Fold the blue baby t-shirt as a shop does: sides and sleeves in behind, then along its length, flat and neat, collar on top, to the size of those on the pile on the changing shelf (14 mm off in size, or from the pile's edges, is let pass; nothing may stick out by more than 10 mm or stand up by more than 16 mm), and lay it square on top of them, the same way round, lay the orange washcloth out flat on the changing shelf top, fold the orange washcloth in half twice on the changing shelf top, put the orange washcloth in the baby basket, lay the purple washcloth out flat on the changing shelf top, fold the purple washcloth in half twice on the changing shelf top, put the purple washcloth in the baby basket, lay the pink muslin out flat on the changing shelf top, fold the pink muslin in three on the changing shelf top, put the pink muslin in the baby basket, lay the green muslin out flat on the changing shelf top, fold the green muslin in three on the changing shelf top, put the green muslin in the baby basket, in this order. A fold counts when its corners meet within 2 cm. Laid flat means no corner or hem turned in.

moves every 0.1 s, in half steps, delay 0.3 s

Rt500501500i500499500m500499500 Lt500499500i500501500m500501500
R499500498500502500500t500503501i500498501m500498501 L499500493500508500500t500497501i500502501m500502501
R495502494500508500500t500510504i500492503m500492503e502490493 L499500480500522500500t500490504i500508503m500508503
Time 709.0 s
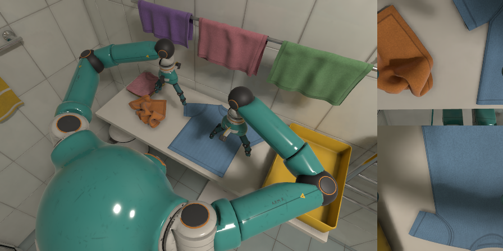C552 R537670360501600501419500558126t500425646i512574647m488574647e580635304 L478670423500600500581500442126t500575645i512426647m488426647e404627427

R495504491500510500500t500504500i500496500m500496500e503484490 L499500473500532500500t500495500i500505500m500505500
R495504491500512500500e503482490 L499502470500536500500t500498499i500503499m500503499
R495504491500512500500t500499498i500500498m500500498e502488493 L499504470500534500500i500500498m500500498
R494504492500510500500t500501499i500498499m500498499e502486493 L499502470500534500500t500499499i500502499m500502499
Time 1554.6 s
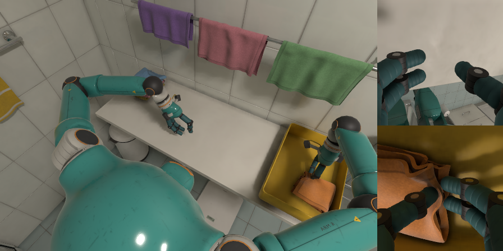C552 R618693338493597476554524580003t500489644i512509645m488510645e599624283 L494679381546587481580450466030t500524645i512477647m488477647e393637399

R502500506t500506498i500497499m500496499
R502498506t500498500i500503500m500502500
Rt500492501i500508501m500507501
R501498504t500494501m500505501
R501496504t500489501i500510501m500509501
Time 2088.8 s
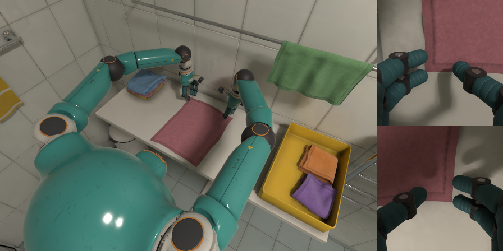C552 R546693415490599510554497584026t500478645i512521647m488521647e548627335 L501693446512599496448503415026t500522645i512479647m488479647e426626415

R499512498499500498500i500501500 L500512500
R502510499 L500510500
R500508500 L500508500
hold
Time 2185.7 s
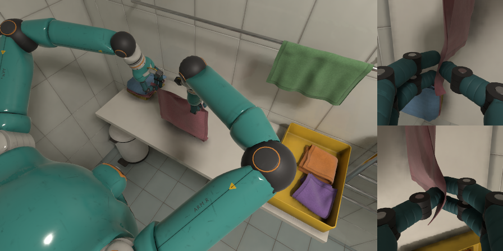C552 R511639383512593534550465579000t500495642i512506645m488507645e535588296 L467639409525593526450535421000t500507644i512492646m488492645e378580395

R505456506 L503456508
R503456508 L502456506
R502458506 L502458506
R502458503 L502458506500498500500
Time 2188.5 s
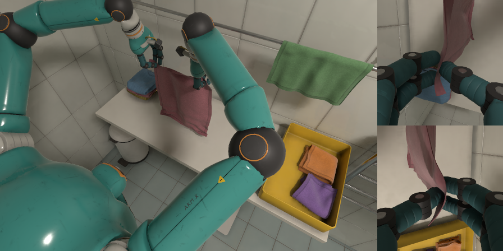C552 R513618386512594533550466580000t500495642i512506645m488507645e529581298 L469618412524594525450534420000t500507644i512492646m488492645e381575392

hold
hold
hold
hold
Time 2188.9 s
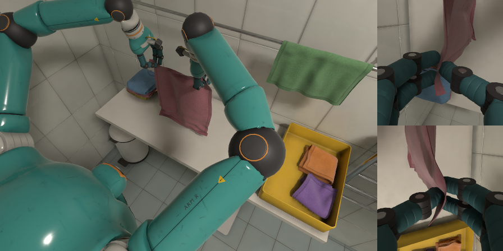C552 R513618386512594533550466580000t500495642i512506645m488507645e529581298 L469618412524594525450534420000t500507644i512492646m488492645e381575392

hold
hold
R493502488 L493502488
R484502474 L486504476
R481502467 L481502469
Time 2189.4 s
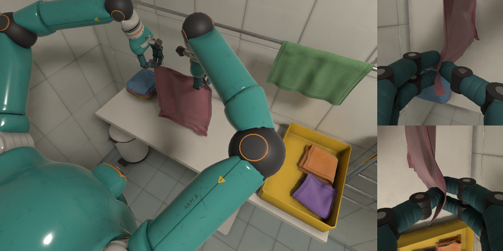C552 R513618386512594533550466580000t500495642i512506645m488507645e529581298 L469618412524594525450534420000t500507644i512492646m488492645e381575392

R482504468e508488475 L481502469e478490495
R482506471e507490479 L482506471e479490493
R482506471 L482508471
R483508470 L482506471
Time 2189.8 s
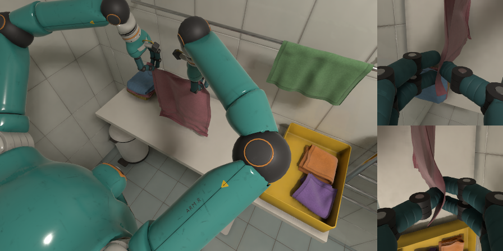C552 R511618381512594533550466579000t500495642i512506645m488507645e531580295 L467618408524594525450534420000t500507644i512492646m488492645e378575392

R483508470 L483506470
R481508469 L481508469498500501500
R479506468498500501500 L479508468
R478508466496500501500 L478508466497500502500
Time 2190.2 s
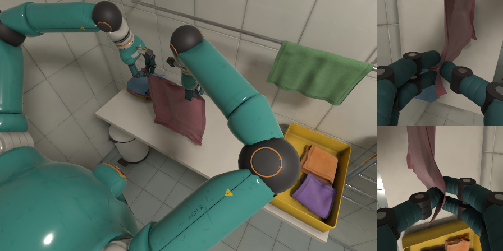C552 R507620375512594533550466579000t500495642i512506645m488507645e533579291 L463620401524594525450534420000t500507644i512492646m488492645e374573391

R481510467496500501500 L479510468
R484514474497500502500 L484514474496500501500
R491516482497500502500 L491516482496500501500
R495524491 L495522491
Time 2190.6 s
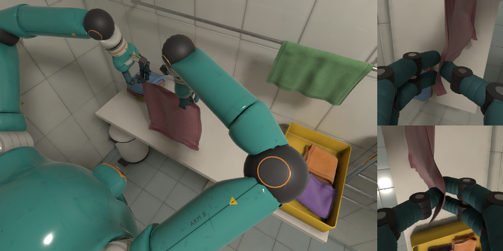C552 R502622367512594532550467580000t500495642i512506645m488507645e534578287 L458622393523594524450533420000t500507644i512492646m488492645e369573390

R500528500498500501500 L500528500e500504503
R507532512497500502500 L507532512498500501500e507506505
R513530523497500502500 L513530523497500502500
R517530528497500502500 L517530528497500502500
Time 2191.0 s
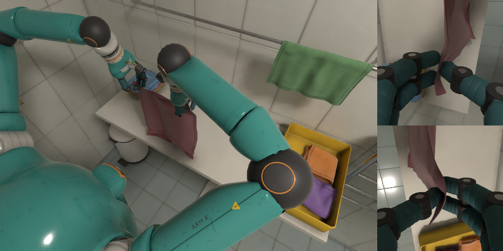C552 R500626364511595530551469580000t500495642i512506645m488507645e536580286 L456626390523595523450531419000t500507644i512492646m488492645e369574391

R517528528e500512516 L517528528497500502500
R516526526498500501500e497508515 L516528526
R516524526498500501500 L514526524498500501500
R514526524497500502500 L514526524498502501500
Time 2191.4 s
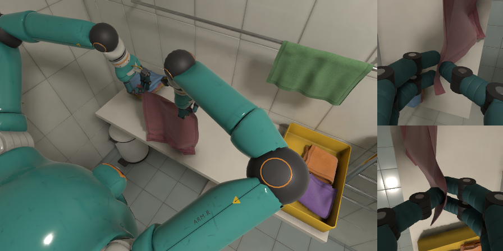C552 R503633369509596528551472581000t500495642i512506645m488507645e536583290 L459633395521596521449529419000t500507644i512492646m488492645e372577393

R517530525 L516528526497500502500
R517528525497500502500 L517528528496500501500
R516528526 L516528526496500501500
R516530526497500502500 L514530527497500502500
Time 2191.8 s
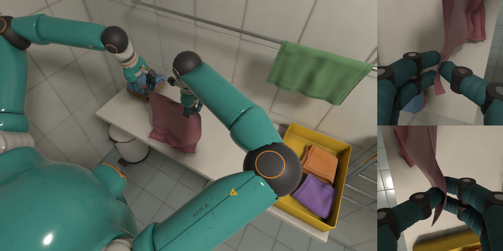C552 R506639374508596526552474582000t500495642i512506645m488507645e536587294 L462639400520596519448526418000t500507644i512492646m488492645e376580395

R516530526497500502500 L514530527497500502500
R516530526496500501500 L516530526497500502500
R514528524496500501500 L514528524497500502500
R510518515498500501500 L510518515
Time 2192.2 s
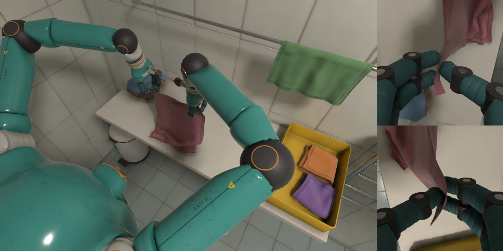C552 R509645379506597523552477582000t500495642i512506645m488507645e535591298 L465645406518597516448523418000t500507644i512492646m488492645e380584397

R504506505
hold
hold
hold
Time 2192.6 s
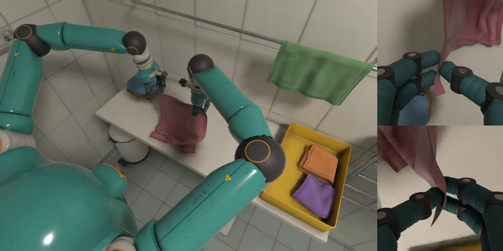C552 R512650384505598521552479583000t500495642i512506645m488507645e534594301 L468650410517598514448521417000t500507644i512492646m488492645e383587398

hold
hold
hold
hold
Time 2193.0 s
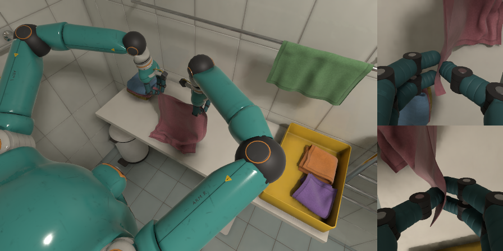C552 R512650383505598522552479583000t500495642i512506645m488507645e534594301 L468649410517598514448521417000t500507644i512492646m488492645e383587398

R496486495 L498486497e496490495
R494474489502500499500 L494474492502500499500e491482492
R492468486503500498500 L492468486503500498500
R490470485503500498500 L490470485503500498500
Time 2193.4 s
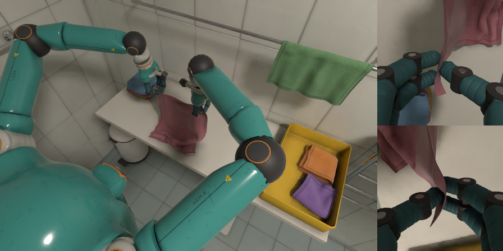C552 R512649383505598521552479583000t500495642i512506645m488507645e534593301 L468649409517598514448521417000t500507644i512492646m488492645e383586398

R493470485503500498500 L492470486503500498500
R493470485 L490472485
R490472485502500499500 L490472485503500498500
R489472483503500498500 L489472483
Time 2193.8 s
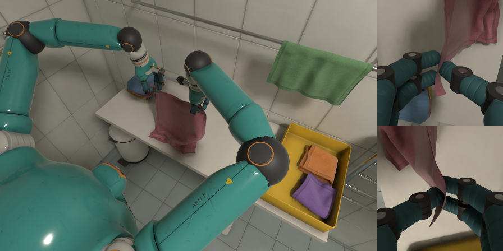C552 R510643380507597524552476582000t500495642i512506645m488507645e535589298 L466642407519597516448524418000t500507644i512492646m488492645e380582396

R491472482 L489470483503500500500
R489470480504500499500 L489470480504500499500
R488470482e496476483 L489470480
R487468480502500499500e495474481 L487470480502500499500
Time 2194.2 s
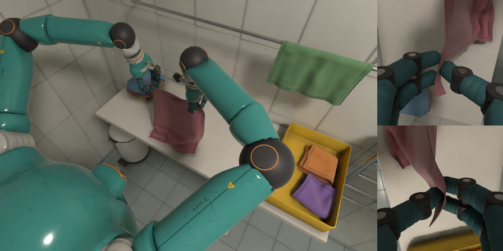C552 R508637378508596525551474582000t500495642i512506645m488507645e535587296 L464637404520596518449526418000t500507644i512492646m488492645e377580395

R485470478503500498500e496480485 L487470480503500498500
R488476479 L487474480
R489478480502500499500 L488478479502500499500
R489480480502500499500 L489482480502500499500
